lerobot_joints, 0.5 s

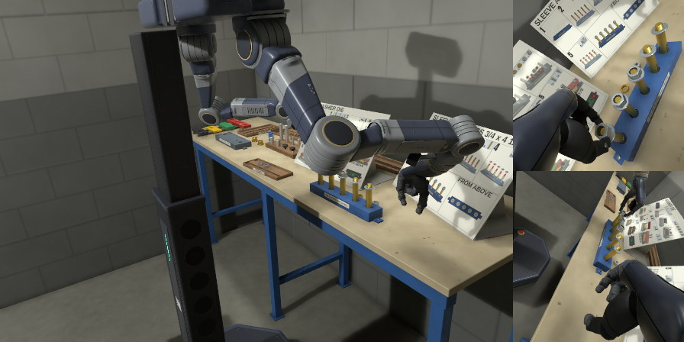R joints 84 50 -80 67 86 -90 -102, 376 -405 143, 0 0 -100, 14 99 0, 23, tips 16 20 124, 15 73 125, 7 43 74, -10 41 66, -21 39 60. L joints 55 33 -103 97 19 -54 21, 438 52 124, 0 1 -100, -85 53 0, 9, tips 15 -29 124, 16 -63 126, 7 -44 67, -10 -40 59, -21 -40 54. Torso joints 809. Base. Camera -357 -979 595, 43 83 -35, 87 -48 -8
{"right_j1.pos": 84.2, "right_j2.pos": 50.4, "right_j3.pos": -79.8, "right_j4.pos": 67.3, "right_j5.pos": 85.9, "right_j6.pos": -90.3, "right_j7.pos": -102.3, "right_grip.pos": 24, "right_thumb_x.pos": 15.5, "right_thumb_y.pos": 19.9, "right_thumb_z.pos": 124.1, "right_index_x.pos": 15.1, "right_index_y.pos": 73.0, "right_index_z.pos": 125.3, "right_middle_x.pos": 6.6, "right_middle_y.pos": 43.5, "right_middle_z.pos": 73.8, "right_ring_x.pos": -10.1, "right_ring_y.pos": 40.6, "right_ring_z.pos": 66.0, "right_little_x.pos": -21.4, "right_little_y.pos": 38.9, "right_little_z.pos": 59.7, "left_j1.pos": 55.3, "left_j2.pos": 33.0, "left_j3.pos": -102.6, "left_j4.pos": 97.0, "left_j5.pos": 19.2, "left_j6.pos": -54.1, "left_j7.pos": 21.0, "left_grip.pos": 10, "left_thumb_x.pos": 15.1, "left_thumb_y.pos": -29.1, "left_thumb_z.pos": 124.2, "left_index_x.pos": 15.6, "left_index_y.pos": -62.9, "left_index_z.pos": 125.6, "left_middle_x.pos": 6.7, "left_middle_y.pos": -43.7, "left_middle_z.pos": 67.2, "left_ring_x.pos": -9.8, "left_ring_y.pos": -40.2, "left_ring_z.pos": 59.3, "left_little_x.pos": -21.1, "left_little_y.pos": -39.8, "left_little_z.pos": 53.6, "t1.pos": 808.7, "forward.pos": 0.0, "left.pos": 0.0, "turn_left.pos": 0.0}

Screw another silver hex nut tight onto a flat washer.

{"right_j1.pos": 84.3, "right_j2.pos": 50.4, "right_j3.pos": -79.8, "right_j4.pos": 67.4, "right_j5.pos": 85.9, "right_j6.pos": -90.3, "right_j7.pos": -102.3, "right_grip.pos": 24, "right_thumb_x.pos": 15.6, "right_thumb_y.pos": 19.9, "right_thumb_z.pos": 124.1, "right_index_x.pos": 15.4, "right_index_y.pos": 72.9, "right_index_z.pos": 125.3, "right_middle_x.pos": 6.6, "right_middle_y.pos": 43.5, "right_middle_z.pos": 73.9, "right_ring_x.pos": -10.1, "right_ring_y.pos": 40.7, "right_ring_z.pos": 65.9, "right_little_x.pos": -21.3, "right_little_y.pos": 38.9, "right_little_z.pos": 59.7, "left_j1.pos": 43.2, "left_j2.pos": 56.2, "left_j3.pos": -104.9, "left_j4.pos": 82.6, "left_j5.pos": 82.2, "left_j6.pos": -43.7, "left_j7.pos": -43.7, "left_grip.pos": 0, "left_thumb_x.pos": 16.1, "left_thumb_y.pos": -40.4, "left_thumb_z.pos": 121.4, "left_index_x.pos": 16.9, "left_index_y.pos": -51.5, "left_index_z.pos": 122.1, "left_middle_x.pos": 6.7, "left_middle_y.pos": -43.7, "left_middle_z.pos": 63.7, "left_ring_x.pos": -9.8, "left_ring_y.pos": -41.3, "left_ring_z.pos": 57.0, "left_little_x.pos": -20.9, "left_little_y.pos": -40.4, "left_little_z.pos": 51.8, "t1.pos": 808.5, "forward.pos": -0.1, "left.pos": 0.1, "turn_left.pos": 0.0}
